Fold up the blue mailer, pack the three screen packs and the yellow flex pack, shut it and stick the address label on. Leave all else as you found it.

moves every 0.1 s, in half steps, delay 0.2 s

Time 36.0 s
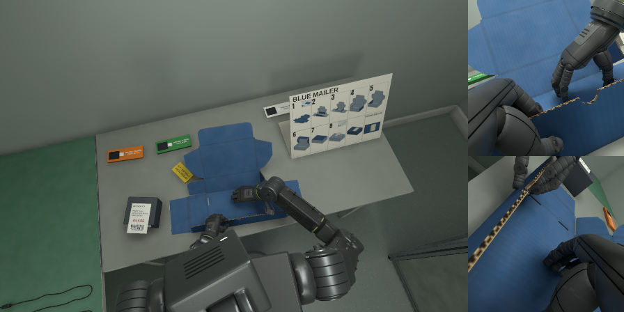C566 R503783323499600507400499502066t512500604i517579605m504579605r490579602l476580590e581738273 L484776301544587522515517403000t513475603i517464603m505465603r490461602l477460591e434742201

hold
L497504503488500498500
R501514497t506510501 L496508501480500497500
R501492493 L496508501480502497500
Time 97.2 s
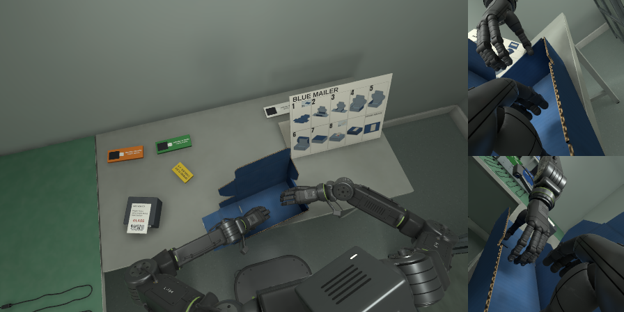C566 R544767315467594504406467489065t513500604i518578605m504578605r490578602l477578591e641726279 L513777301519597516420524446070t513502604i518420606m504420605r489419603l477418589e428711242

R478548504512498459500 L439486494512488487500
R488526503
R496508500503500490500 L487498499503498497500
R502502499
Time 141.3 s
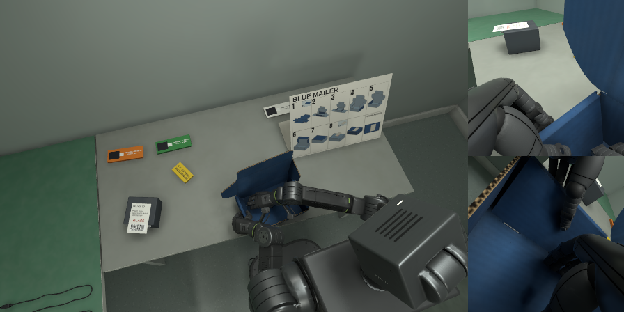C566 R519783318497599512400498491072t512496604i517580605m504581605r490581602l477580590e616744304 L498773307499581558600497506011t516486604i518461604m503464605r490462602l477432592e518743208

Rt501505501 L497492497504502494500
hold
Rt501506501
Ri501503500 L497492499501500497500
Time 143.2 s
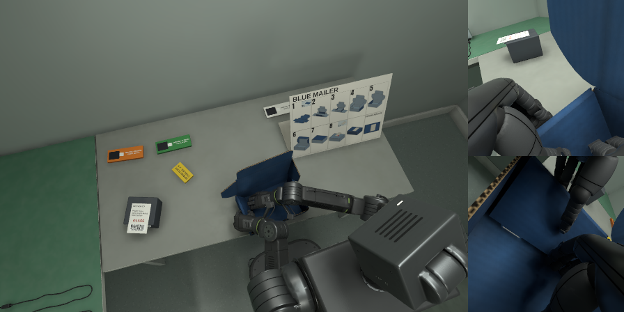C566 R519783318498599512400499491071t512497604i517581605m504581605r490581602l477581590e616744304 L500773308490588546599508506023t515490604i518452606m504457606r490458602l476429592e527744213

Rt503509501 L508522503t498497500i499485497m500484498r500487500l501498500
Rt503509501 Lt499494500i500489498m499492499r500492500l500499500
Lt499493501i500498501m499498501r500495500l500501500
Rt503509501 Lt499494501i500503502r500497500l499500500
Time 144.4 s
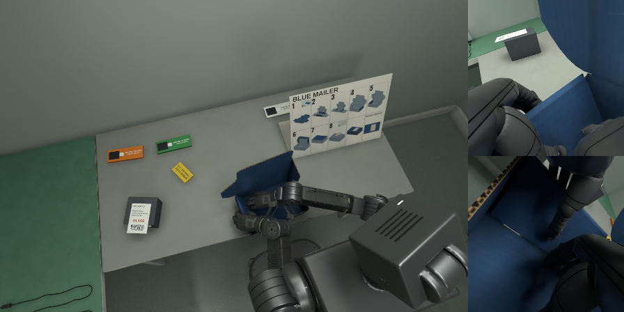C566 R519783318498599512400499491070t512498605i517581606m504581605r490581602l477581590e616744304 L501776309490588546599508506031t512484605i517440605m504441605r490440602l477433592e528744214

Lt500495499
Rt501513501i500494501 Lt500497500i500503500m500502500r500502500
Rt501512501i501495501 Lt500499500i500505500m500505500r500505500l500505500
Rt501510501m500501500 Lt500500501i500505500m500505500l500505500
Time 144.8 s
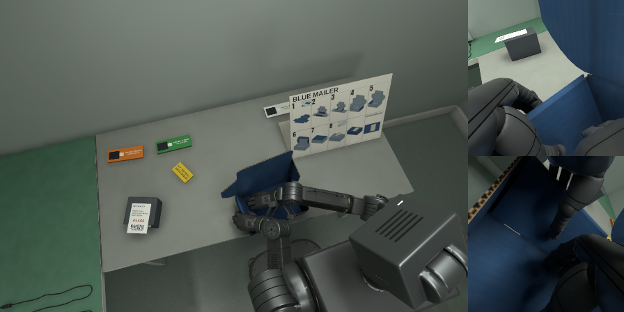C566 R519783318498599512400499491068t511498605i517581606m504577605r490581602l477581590e616744304 L501776309490588546599508506029t513483604i517441605m504441605r490441602l477439592e528744214

Rt501509501i501496500 Lt500499500i500505500m500505500r500505500l500505500
Rt501508501i501497500 Lt500499500m500505500r500505500l500505500
Rt501507501 Li500501500m500505500r500505500l500505500
Rm500501500 Lm500505500r500505500l500506500
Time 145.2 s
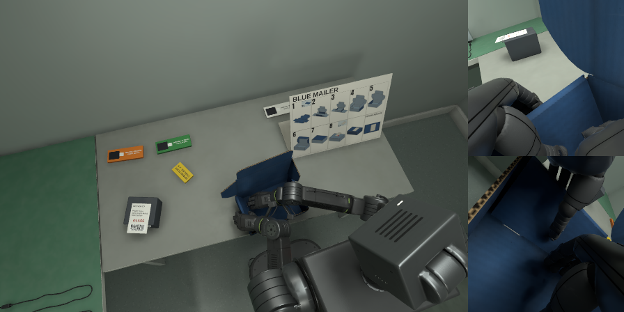C566 R519783318498599512400499491069t511498605i517581605m504578605r490581602l477581590e616744304 L501776308490588546599508506025t513484605i517445606m504448605r490448602l476445592e528744214

Rt501506500i501498500 Lm500505500r500505500l500506500
Rt501505500i501499500m500501500 L498500501t500492499i500505499m500502499r500504500
Lt501479495i500512496m500504497
Rt501504501m500501500 Lt502467489i500517494m500507496
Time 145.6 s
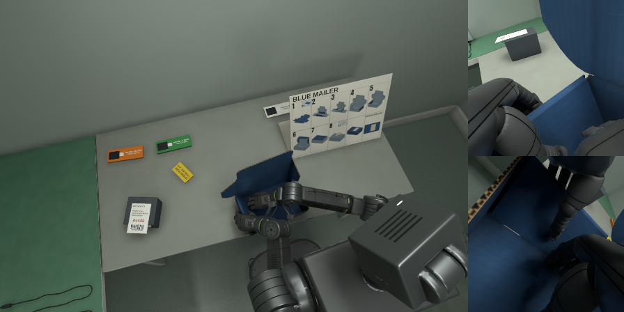C566 R519783318498599512400499491070t511497604i517581605m504579605r490581602l477581590e616744304 L501776308490588546599508506024t513484605i517445606m503451606r490453602l476451592e528744214

L498498501501500497500t502470488i500518493m500509495
Rt501503501m500501500 L497496499i499518493
L497494499502500495500t502471488i499519492
L497492499502500495500
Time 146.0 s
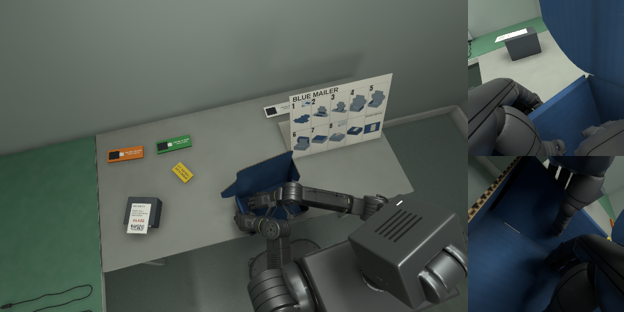C566 R519783318498599512400499491070t511497604i517580605m504580605r490581602l477581590e615744304 L501776308491588546600507506015t514478604i518448605m503452605r490454602l476452592e528744214

Rt501502500 L497492499502500495500t502469487i499522491m501512495r500504500l501504500
Rm500501500 L498490501502502495500
Ri501500500
Li499522491m503512495r500503500l500503500
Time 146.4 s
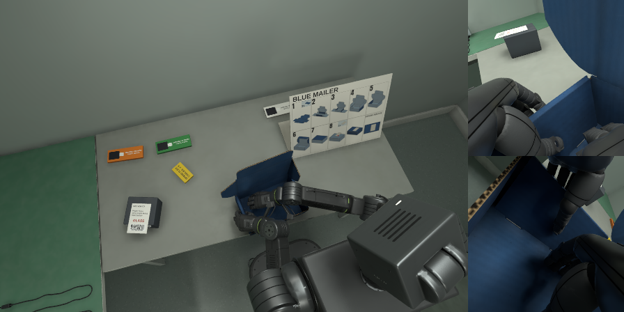C566 R519783318497599512400498491071t511496604i517580605m504580605r490581602l477581590e616744304 L500776308493588547600504506008t512472603i517450605m502454604r490456602l477455592e528744214

Lt503477489i500522490m503513494
hold
L503494501502500499500
hold
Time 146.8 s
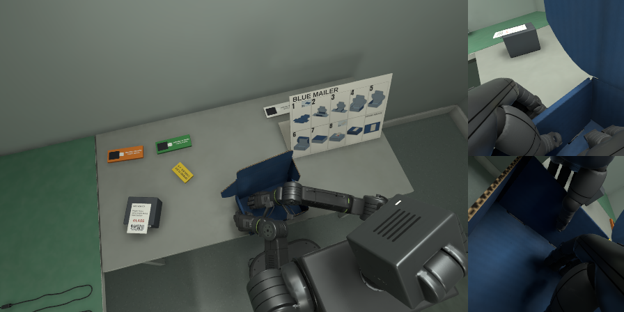C566 R519783318497599512400498491071t511496604i517580605m504580605r490581602l477581590e616744304 L500775308494588547600504506004t514470603i518452605m503456605r490459603l477458592e528744213

L504494499
hold
L504498500504494500500t501485495i499512495m501506497
L504504500511478500500t500499500i500501500m500501500e512500508
L505512502515472500500t500501500i500499500m500499500r500499500l500499500
L505522502513478499500t500501500i500498500m500499500r500498500l500498500
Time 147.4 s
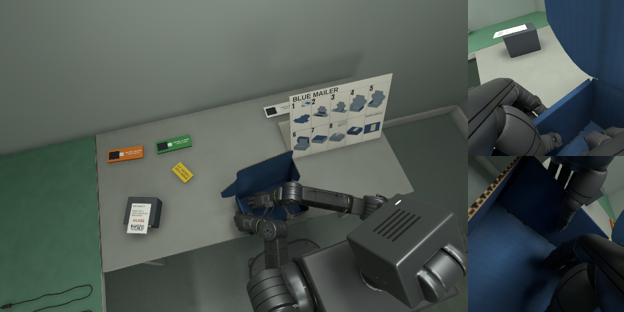C566 R519783318497599512400498491071t511496604i517580605m504580605r490581602l477581590e616744304 L500775308493587548600504508005t514471603i518452605m503456605r490459603l477458592e528744214

L505530502506488500500t501501499i500498499m500498499r500498500l500497500
L503534501
L502532499i500499500
hold
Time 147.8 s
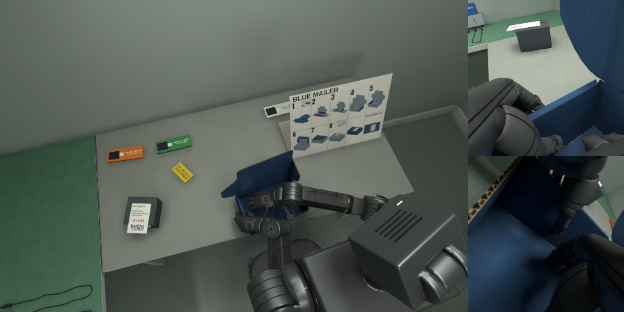C566 R519783318497599512400499491071t511497604i516580605m504581605r490581602l477581590e616744303 L500778309487584552598503519010t514473603i518450605m502453605r489456603l476455592e530744215

Lt498499502m501496501r500493499l501492500
Lt499498500i499502499m501501500r500497499l501495500
Lt499493498i499505498m501500499r500495499l501493500
Lt499500500i499500500m500498500r500497500
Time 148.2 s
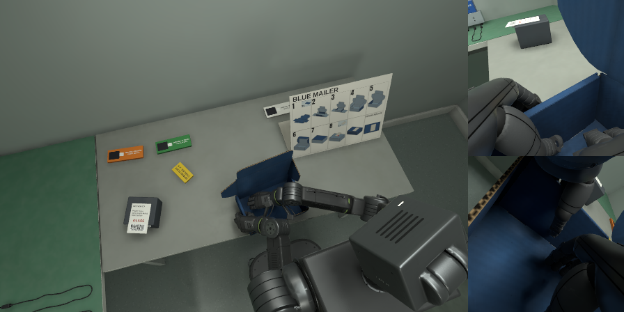C566 R519783318498599512400499491071t511497604i516581605m504581605r490581602l477581590e615744303 L500779308490587549598501518011t513473604i518449605m503451605r489453602l476452592e530744216

L500520504t499504501i500496500m500494500r500494500l500495500
L500502504t499511502i500489501m500488501r500490500l500491500
L499480507514500507500t500516501i501484500m500485500r500490500l500488500
L497460508526506507500t500515500i500485500m500487500r500487500l500486500
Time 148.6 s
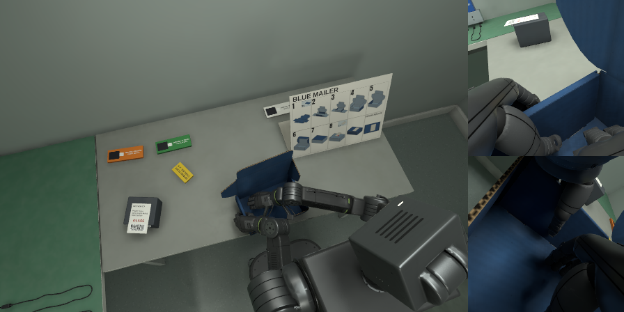C566 R519783318498599512400499491071t511497604i516581605m504581605r490581602l477581590e615744303 L500779308491587548598501518017t512475604i517446605m503446605r489446602l476444592e530745216

L496446506535516507500t500509500i500491500m500491500r500489500l501490500
L488440503536534509500i500497500
L482440503529554514500e377474429
L475440503523566519500e344466433
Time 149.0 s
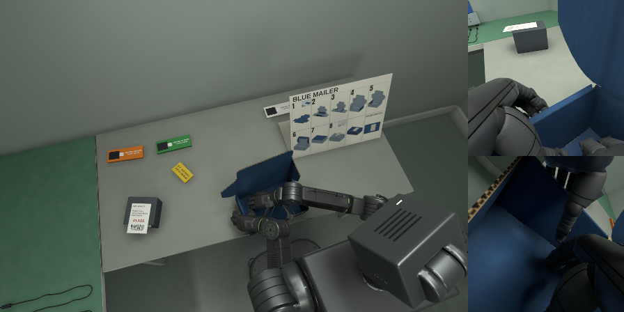C566 R519783318498599512400499491071t511497604i517581605m504581605r490581602l477581590e616744303 L500772310491580559599502513044t512489605i517432605m503433605r489433602l476431592e526743210

L471442503519572520500e317448442
L460456503526570511500e312426446
L449472503535568495500e323406450
L427484501536568481500e322382465
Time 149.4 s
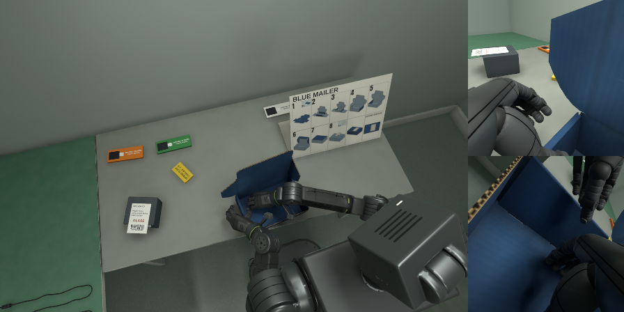C566 R519783318498599512400499491071t511497604i517581605m504581605r490581602l477581590e616744303 L496762311507571570597512478045t512489605i518432605m503432605r489431602l477430592e498736200

L408488500529572475500e325368488
L392488509515578479500e325362527
L388488527503580481500
L408486567495576483500e376426604
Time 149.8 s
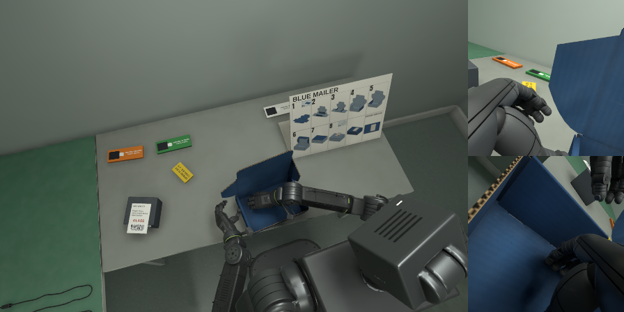C566 R519783318497599512400499491071t511496604i516580605m504581605r490581602l477581590e616744303 L486759311541556572582512444045t512489605i518432605m503432605r489431602l477430592e469716197

L434480604493568483500e412478634
L480482616492556486500e445514638
L525486606491544488500
L553490563495528493500
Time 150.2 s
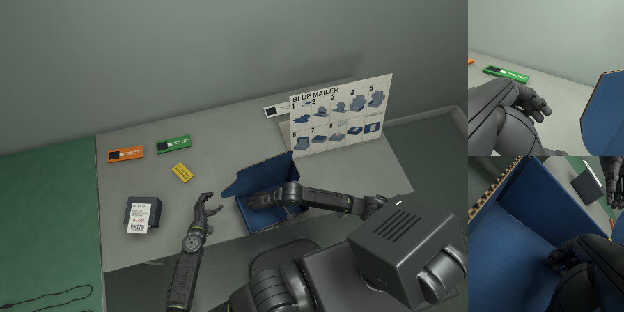C566 R519783318497599512400498491071t511496604i516580605m504581605r490581602l477581590e616744303 L473757322573549548552505415045t512489605i518432605m503432605r489431602l477430592e453710216

L555494508497516497500
L547496466
L537496447
L539498448
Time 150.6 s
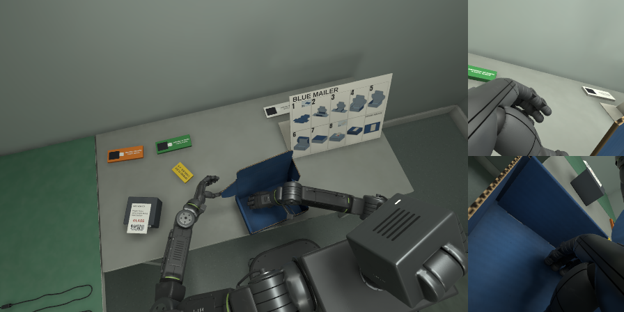C566 R519783318497599512400498491071t512496604i517580605m504581605r490581602l477581590e616744304 L480755330581547534538500408045t512489605i518432605m503432605r489431602l477430592e451710223

L546498454
L554498468t501504500
L557498486
L559500507t503507500
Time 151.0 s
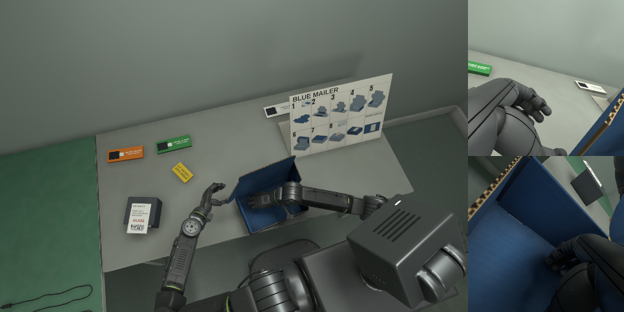C566 R519783318497599512400498491071t511496604i517580605m504581605r490581602l477581590e616744304 L486755322581548533538500407041t511485604i518432605m503432605r489431602l477430592e451708217

L557500525t504507500
L559498530t504507500
L562498527t504505500
L552496516
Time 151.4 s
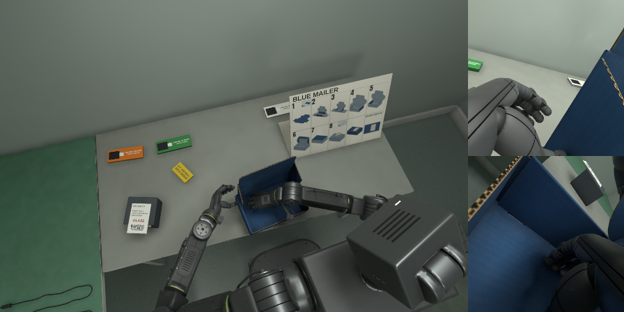C566 R519783318497599512400498491071t511496604i517580605m504581605r490581602l477581590e616744304 L495755323582547533538500407045t511489604i518432605m503432605r489431602l477430592e449707222

L531498507
Lt502499500
Lt502498500
Lt502497501
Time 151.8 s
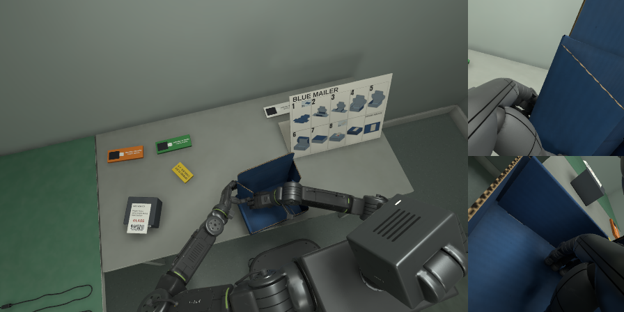C566 R519783318497599512400498491071t511496604i517580605m504581605r490581602l477581590e616744304 L502755326582547533538500407049t513494604i518432605m503432605r489431602l477430592e446703229

Lt501497501
L503500503t500498500i500503500m500503500r500503500l500501500
L507500508t499500500i500505500m500505500r500505500l500503500
L510500513i500505500m500505500r500505500
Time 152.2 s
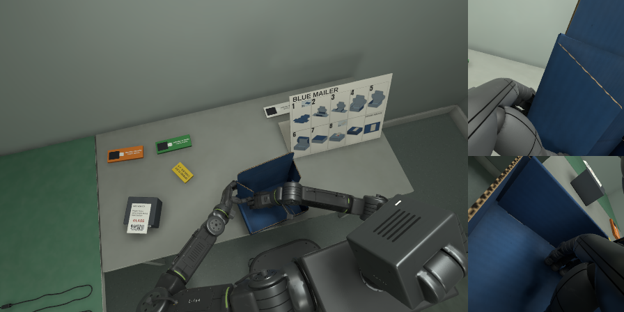C566 R519783318497599512400498491071t511496604i517580605m504581605r490581602l477581590e616744304 L502755325582547533538500407048t514492605i518432605m503432605r489431602l477430592e446703230

L510500515i500505500m500505500r500505500l500503499
L510500515i500505500m500505500r500505500l500503500
L509500512i500505500m500505500r500505500l500503500
Li500505500m500505500r500505500l500505500
